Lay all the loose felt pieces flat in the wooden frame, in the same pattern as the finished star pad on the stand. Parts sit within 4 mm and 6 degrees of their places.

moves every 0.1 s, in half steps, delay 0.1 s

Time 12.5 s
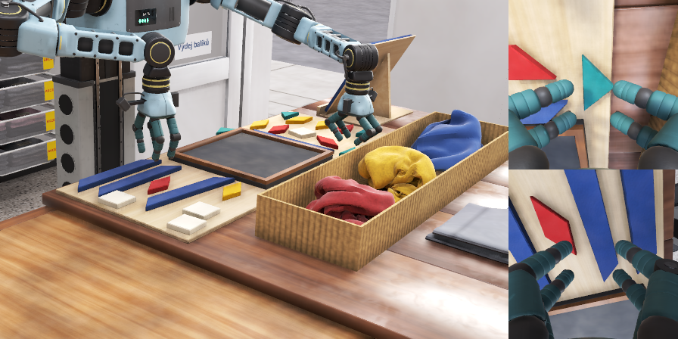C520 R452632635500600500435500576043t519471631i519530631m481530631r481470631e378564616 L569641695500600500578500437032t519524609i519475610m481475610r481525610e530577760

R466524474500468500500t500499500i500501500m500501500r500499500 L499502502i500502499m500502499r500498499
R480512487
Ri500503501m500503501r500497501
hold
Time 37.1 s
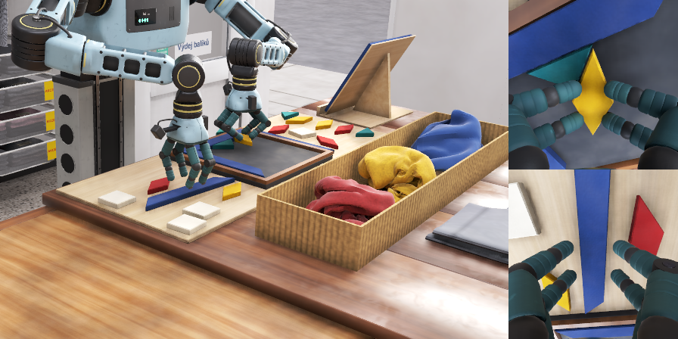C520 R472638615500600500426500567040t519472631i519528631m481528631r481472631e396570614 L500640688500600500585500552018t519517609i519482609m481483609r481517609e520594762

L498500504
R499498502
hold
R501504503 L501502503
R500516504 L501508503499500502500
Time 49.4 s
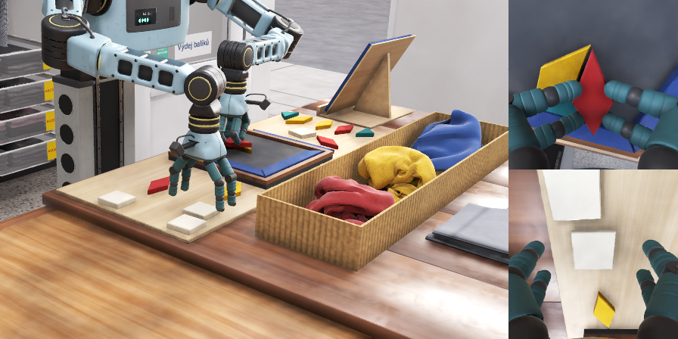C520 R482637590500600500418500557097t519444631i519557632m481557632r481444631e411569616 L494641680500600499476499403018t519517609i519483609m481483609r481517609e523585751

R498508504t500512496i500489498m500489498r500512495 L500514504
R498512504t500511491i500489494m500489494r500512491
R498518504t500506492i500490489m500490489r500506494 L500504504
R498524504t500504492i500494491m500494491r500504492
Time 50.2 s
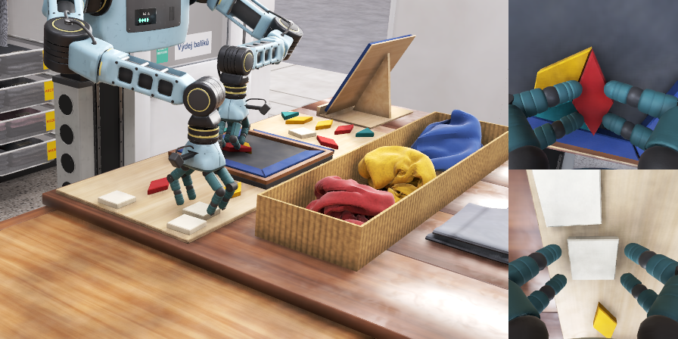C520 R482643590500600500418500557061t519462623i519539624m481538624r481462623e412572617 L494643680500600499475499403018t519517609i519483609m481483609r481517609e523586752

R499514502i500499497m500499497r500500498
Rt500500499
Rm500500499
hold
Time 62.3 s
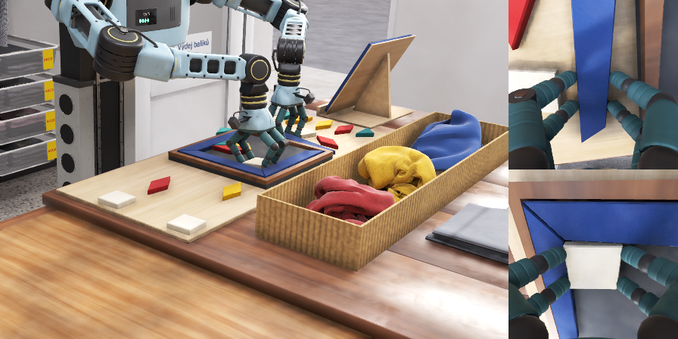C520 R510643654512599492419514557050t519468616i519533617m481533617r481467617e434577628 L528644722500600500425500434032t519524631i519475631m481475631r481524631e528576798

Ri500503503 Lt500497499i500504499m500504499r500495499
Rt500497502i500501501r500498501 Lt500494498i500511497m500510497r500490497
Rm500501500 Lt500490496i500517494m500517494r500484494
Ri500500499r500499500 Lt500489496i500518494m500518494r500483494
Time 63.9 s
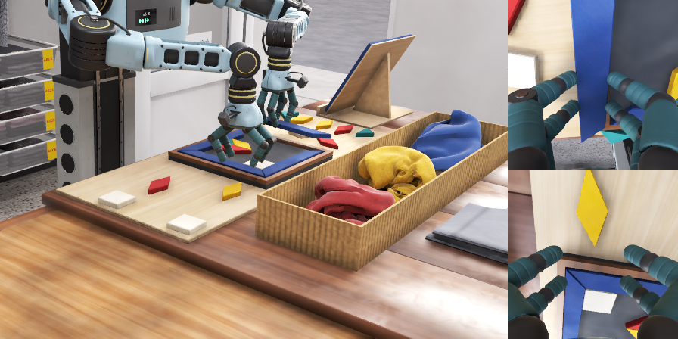C520 R500633627503600498410504543057t519463619i519537620m481537619r481463619e423570620 L520632712500600500435500424029t519522631i519477631m481477631r481522631e531576790

R478530451502490505500 L470524465499486502500
R487524475 L483520484
L492512494
hold
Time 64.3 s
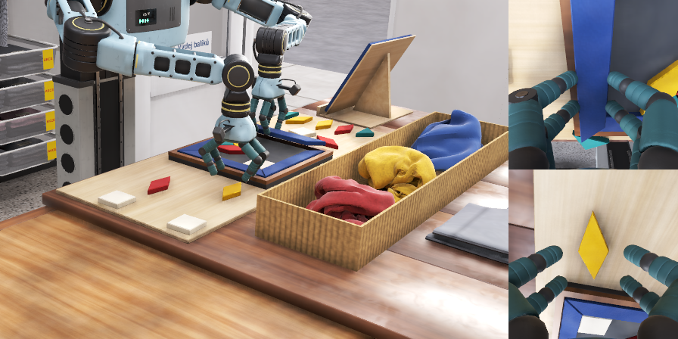C520 R496637619500600500408500538057t519463619i519537620m481537619r481463619e420571619 L515636706500600500441500419029t519522631i519477631m481477631r481522631e530580781

L497500501
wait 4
R498498504
L500500504
hold
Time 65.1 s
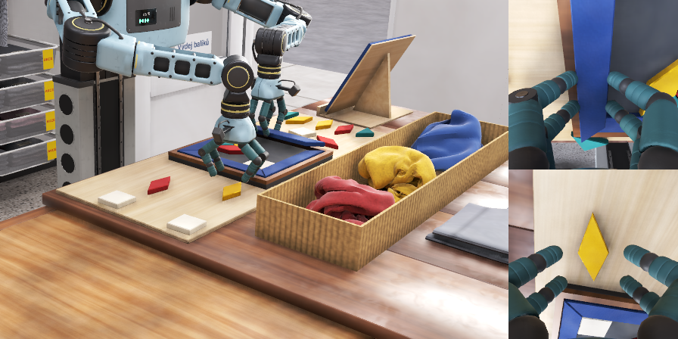C520 R496638619500600500408500538057t519463619i519537620m481537619r481463619e420571619 L515636706500600500441500419029t519522631i519477631m481477631r481522631e530580781

hold
hold
L498498499
hold
R499510502t500512490i500488490m500488490r500512490 L498500499504500495500
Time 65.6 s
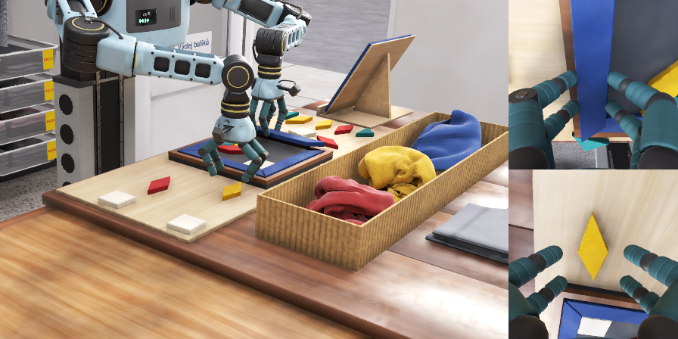C520 R496637619500600500408500538057t519463619i519537620m481537619r481463619e420571619 L515636706500600500441500419029t519522631i519477631m481477631r481522631e530580781

R499530502 L497506497514500489500
R499540502i500490491 L496512494519500486500
R500536500t500501499i500497498m500497498r500503498 L496518494520500485500
R498526499500500500500t500501499i500499498m500498498r500501498 L497518497516500489500
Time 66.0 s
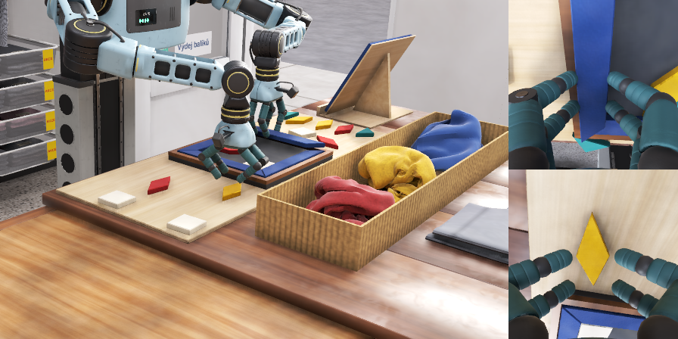C520 R496641619500600500408500538035t519475610i519526611m481526611r481474611e421573620 L515637706504600506441507419029t519522631i519477631m481477631r481522631e530580777

R497524503t500502499i500497499m500497499r500503499 L497514501508500492500
R498522504t500501499i500499499m500499499r500501499
R498520504t500502499i500497498m500497498r500503498
R499512502t500499500i500501500m500501500r500499500
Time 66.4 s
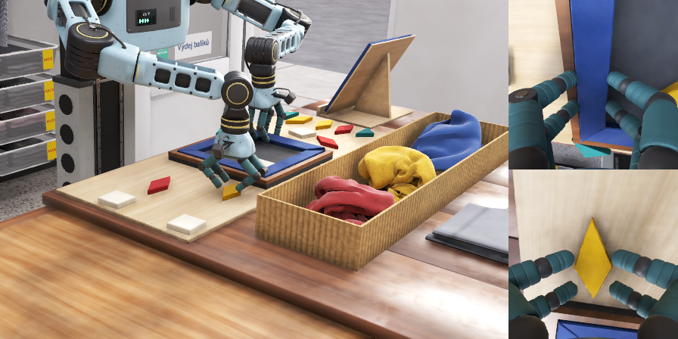C520 R496646619500600500408500538032t519476609i519524609m481524609r481476609e421574620 L515640705509599513442516420029t519522631i519477631m481477631r481522631e530581772

Ri500501500
hold
R497500501
hold
hold
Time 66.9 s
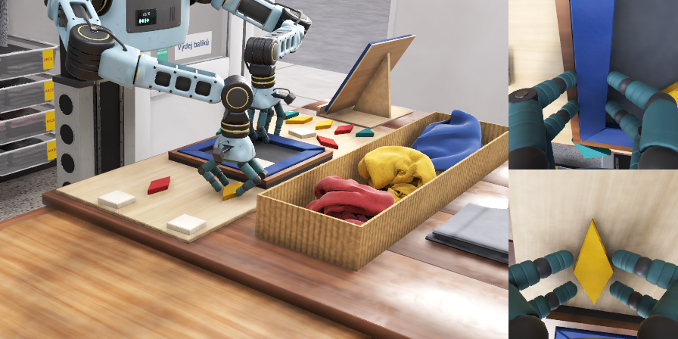C520 R496648619500600500408500538033t519475609i519524609m481524609r481476609e422575621 L515640705509599513442516420029t519522631i519477631m481477631r481522631e530581772

Rt500505500i500495500m500495500r500505500 Lt500495499i500509498m500509498r500492498
Lt500501500i500501500m500501500r500501500
Rt500505500i500495500m500495500r500505500 Lt500502500i500498500m500498500r500502500
R499498502t500505500i500495500m500495500r500505500 Lt500504500i500496500m500496500r500504500
Rt500505500i500495500m500495500r500505500 Li500496500m500496500
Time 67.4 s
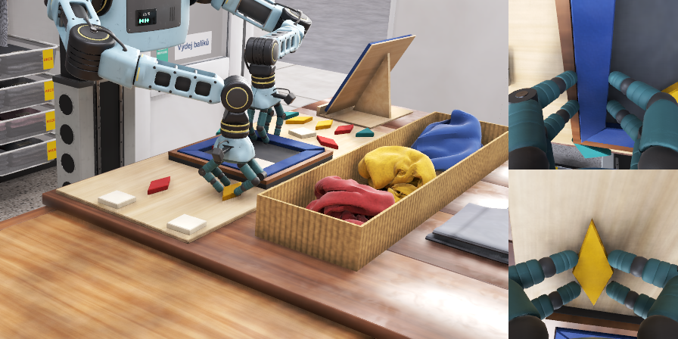C520 R496648619500600500408500538024t519480609i519520609m481520609r481480609e422575621 L515640705509599513442516420032t519524631i519476631m481476631r481524631e530581772

Rt500505500i500495500m500495500r500505500 Lr500504500
Rt500501499i500498499m500498499r500502499 Lt500502500
Rt500502498i500496497m500496497r500504497
Rt500502497 L498496499
R499496502 L498490499
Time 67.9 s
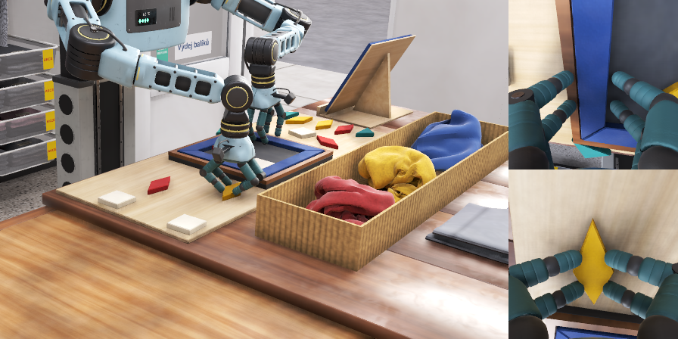C520 R496648619500600500408500538019t519483609i519517610m481517610r481483610e422575621 L515640705509599513442516420039t519527631i519472631m481472631r481528631e530581772

R499482502t500503498i500496497r500504497 L499480502
R497464501i500495497m500495497r500505497 L499472502
R501452507500496500500t500504498i500494496m500494496 L502466505
R505448519500490500500r500506496 L508462512500502500500
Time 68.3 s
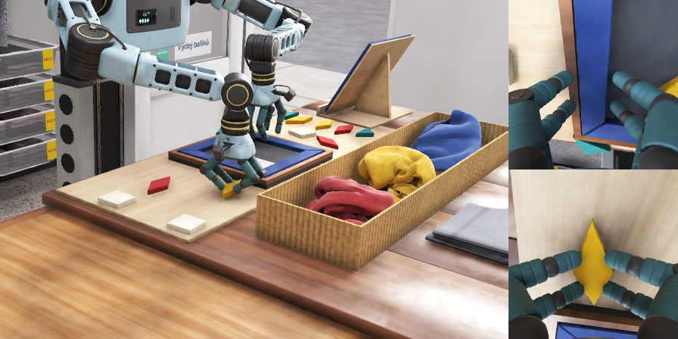C520 R496646619500600500408500538019t519483609i519517609m481517609r481483609e421574620 L515637705509599512442515420039t519528631i519472631m481472631r481528631e530581772

R513450541500478500500i500493495m500493495 L520466524498506504500
R522452569500462500500t500505497i500492495m500492495r500507495 L536474542498512505500
R535458600500444500500 L552482560494516508500
R545470627500430500500 L567492577492520509500
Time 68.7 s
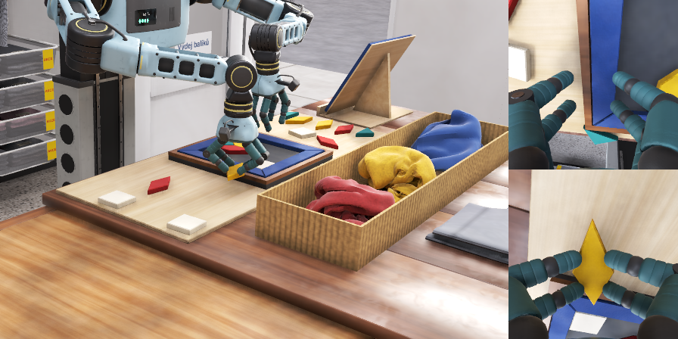C520 R498637624500600500404500527019t519483609i519517609m481517609r481483609e422571620 L518631708508599511439514422039t519528631i519472631m481472631r481528631e531577777

R549484642500422500500 L576500586490522509500
R551496647500418500500 L579506589490524509500
R546508638500424500500 L574512580490522507500
R540514618502434501500 L564518569493518506500
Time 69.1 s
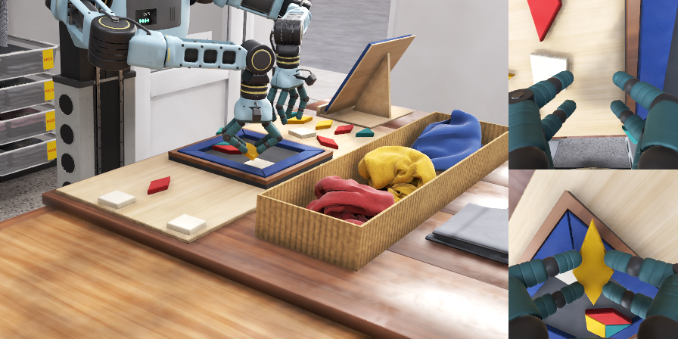C520 R507634647500600500401500483019t519483609i519517609m481517609r481483609e434571626 L530631722504600505429506430039t519528631i519472631m481472631r481528631e530572796

R529524589503450499500 L547526553494514504500
R519532561501464498500 L531532538497510503500
R510530537501478498500 L517528521
hold
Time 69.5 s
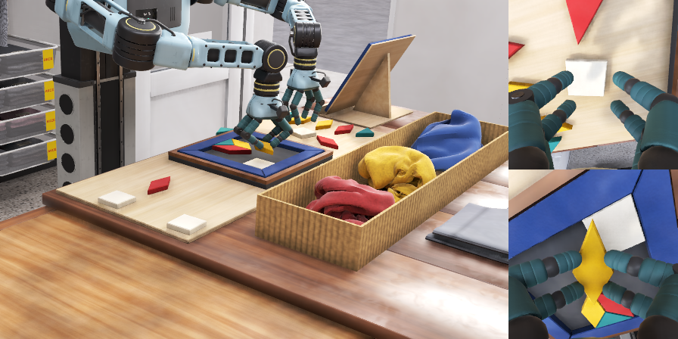C520 R513637665499600500412499452019t519483609i519517609m481517609r481483609e443573634 L540635732500600500422500437039t519528631i519472631m481472631r481528631e527569806

L501506503
hold
hold
R498500499
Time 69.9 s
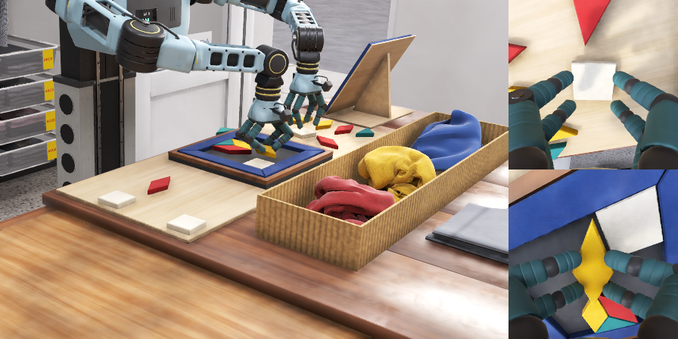C520 R514640667500600500415500447019t519483609i519517609m481517609r481483609e444574636 L541638733500600500422500438039t519528631i519472631m481472631r481528631e526570807

hold
L496498498
hold
hold
L496498498
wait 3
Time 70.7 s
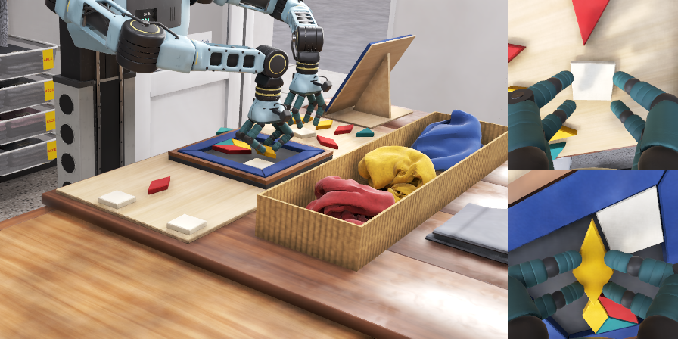C520 R514640667500600500415500448019t519483609i519517609m481517609r481483609e444574636 L541638733500600500422501438039t519528631i519472631m481472631r481528631e526570807

Lt500502500i500498500m500498500r500502500
Lt500512502i500489502m500489502r500511502
Lt500525503i500476503m500475503r500524503
Lt500529501i500467500m500467500r500532500
Lt500526498i500472498m500471498r500528498
Lt500516497m500482497
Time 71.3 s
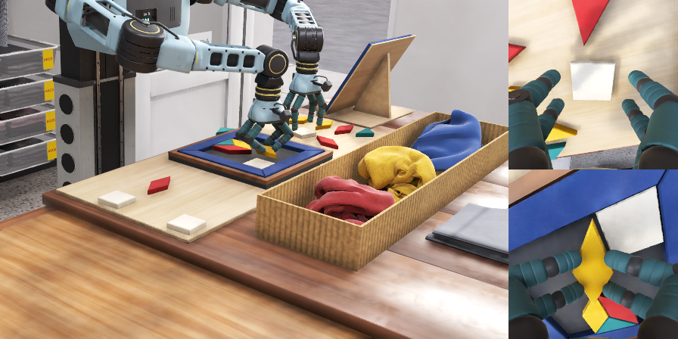C520 R514640667500600500415500448019t519483609i519517609m481517609r481483609e444574636 L541638733500600500422501438082t519550634i519452634m481452634r481548634e526570807

hold
hold
Li500498499
R496502500 L498498499t500488500i500511499m500511499r500489499
R496508500499500502500 L499496497500502500500
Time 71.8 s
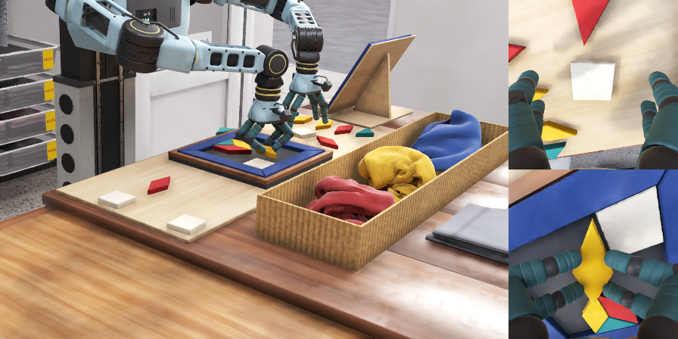C520 R514640667500600500415500448019t519483609i519517609m481517609r481483609e444574636 L541638733500600500422501438112t519566631i519435632m481434631r481565632e526570807

R496512500 Lt500489499i500511499m500511499r500490499
R497516501 L501500498t500489500i500511500m500511500r500490500
R498516499 L500508500t500488496i500512498m500512499r500488499
R496512498 L498512499t500487491i500512493m500512494r500488495
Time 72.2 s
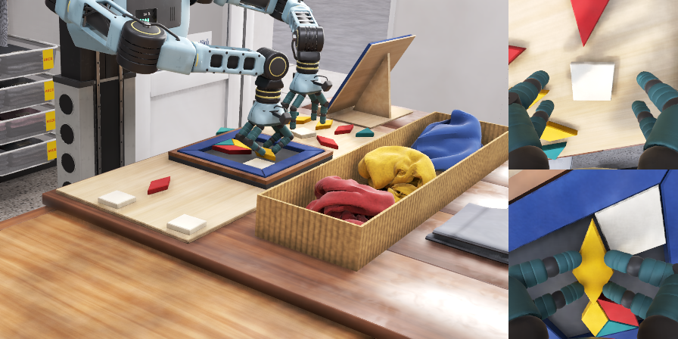C520 R514642667499600500415499448019t519483609i519517609m481517609r481483609e445575636 L541637733500600500421500438087t519551631i519448631m481447631r481553631e526570807

R497506497 L498518499t500494494i500511489m500511489r500489489
L498522499t500496493i500506491m500507491r500494491
L497528501t500499499i500503500m500503500r500497500
L497532501t500494497i500506501m500506501r500493501
